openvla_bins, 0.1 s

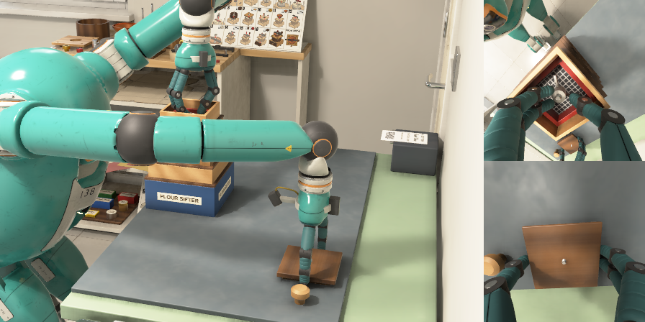R 127 184 1292, -1 93 37, 26 -36 90, 104, tips 0 -61 146, 12 59 146, -12 60 147. L -102 -111 1509, -5 94 33, 87 -13 48, 21, tips 0 16 146, 12 -23 146, -12 -22 146. Base. Camera 688, 1 -93 -38

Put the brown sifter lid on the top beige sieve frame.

128 128 128 128 128 128 174 128 134 128 128 123 128 128 123 128 128 128 128 128 128 128 42 128 128 128 128 128 128 128 128 128 128 128 128
